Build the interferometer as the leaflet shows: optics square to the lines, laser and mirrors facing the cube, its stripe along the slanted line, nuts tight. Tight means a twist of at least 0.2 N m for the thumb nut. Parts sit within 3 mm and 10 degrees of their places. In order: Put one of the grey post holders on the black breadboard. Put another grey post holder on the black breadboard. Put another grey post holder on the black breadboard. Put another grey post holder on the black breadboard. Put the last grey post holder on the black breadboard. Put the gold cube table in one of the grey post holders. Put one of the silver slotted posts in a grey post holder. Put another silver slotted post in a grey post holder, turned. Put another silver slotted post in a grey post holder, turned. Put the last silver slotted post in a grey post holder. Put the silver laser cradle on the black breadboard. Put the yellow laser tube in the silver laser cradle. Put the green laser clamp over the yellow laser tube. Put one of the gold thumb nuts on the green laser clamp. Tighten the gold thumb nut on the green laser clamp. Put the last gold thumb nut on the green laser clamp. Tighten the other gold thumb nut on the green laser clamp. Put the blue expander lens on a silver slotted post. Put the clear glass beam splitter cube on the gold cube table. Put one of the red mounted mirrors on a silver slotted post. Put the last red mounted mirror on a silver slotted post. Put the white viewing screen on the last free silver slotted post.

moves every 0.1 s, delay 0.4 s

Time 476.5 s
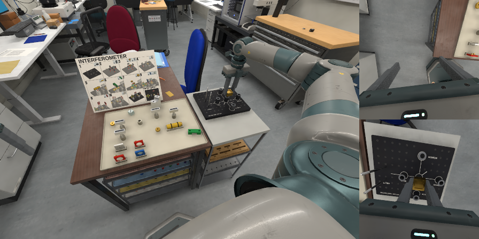C548 R573631418501600500597499526036e616561345 L364604296500600500587500550128e339557217

hold
hold
R500498499
hold
hold
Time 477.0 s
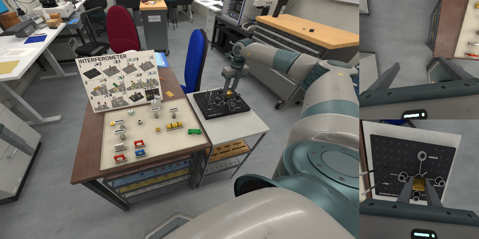C548 R573633418501600500597499526036e616561345 L364604296500600500587500550128e339557218

hold
hold
hold
hold
hold
R500499499500500500516
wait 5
R499492499
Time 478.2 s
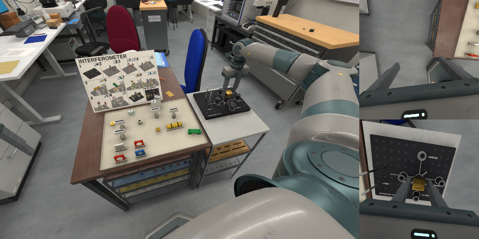C548 R573633418501600500597499526052e616561345 L364604296500600500587500550128e339557218

R499483499
R499470499
R499461498
R496455496
R491454494
R479463491
R467475487
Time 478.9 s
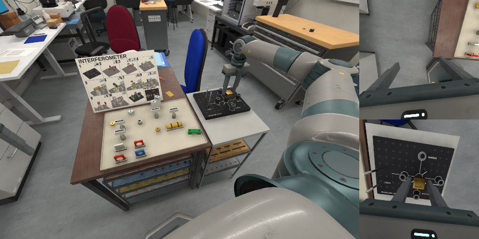C548 R572627418501600500597499526052e616559345 L364604296500600500587500550128e339557217

R456487483
R449493480
R445497479
R445498478
R444499478e474501517
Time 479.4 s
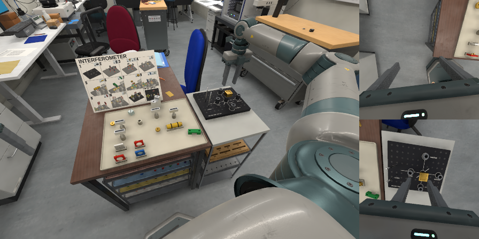C548 R566612416501600500597499526052e615556346 L364604296500600500587500550128e339557218

R444500478e471500518
R445501478
R445502477500500500505
R446505477500499500500
R446509477500499500503
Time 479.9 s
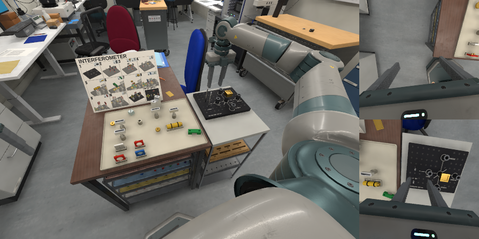C548 R544611408501600500597499526052e607557352 L364604296500600500587500550128e339557218

R447511478499499501500
R447512477499499501504
R446512478
R447513479500499501500
R453516481
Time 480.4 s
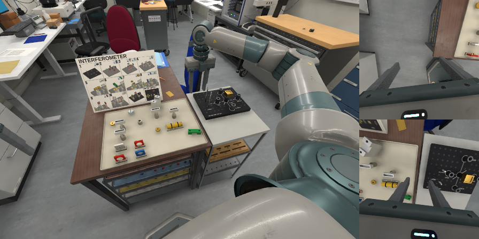C548 R520612399502600500596498526060e594558359 L364604296500600500587500550128e339557218

R463521484
R477526489
R489528494500499500503
R498526497
R501521499
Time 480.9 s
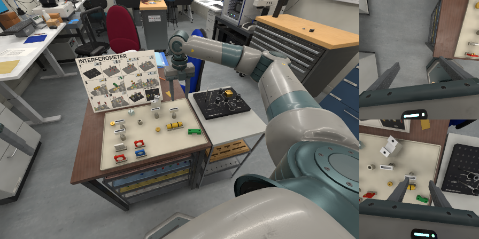C548 R498618390501600500596499528064e578562365 L364604296500600500587500550128e339557218

R501512499
hold
hold
hold
hold
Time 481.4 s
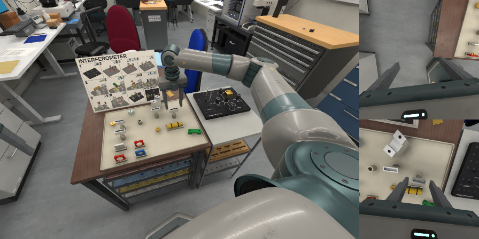C548 R492630387501600499596499528067e573568365 L364604296500600500587500550128e339557217

hold
R501499500
R502500500
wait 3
R500501498
R499505497
